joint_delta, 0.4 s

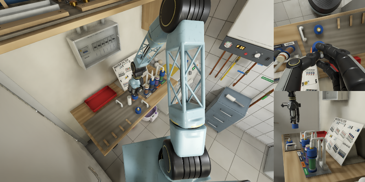R joints 7 38 16 117 -11 27 -95, 627 86 245, -2 8 -100, -35 93 8, 6, tips 0 -9 174, 30 -3 174, 0 20 179, -30 1 174. Torso joints 780. Camera 14 190 1045, 61 -12 -78, -19 -98 0

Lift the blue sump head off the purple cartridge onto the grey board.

R426537487549495414563494t500509496i500500500m500480492r500500500
